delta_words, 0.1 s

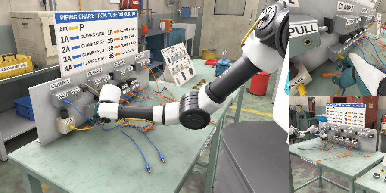R -219 478 873, -47 88 4, 11 1 99, 11, tips 15 29 124, 15 65 125, 6 44 74, -10 40 66, -21 39 60. Base. Camera 528, 0 38 92, 100 -1 0

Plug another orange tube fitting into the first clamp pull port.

R left 11 down 5 near 1 ccw 3 open 1t500500500i499500500m500500499r500500500l500500499 B500500500
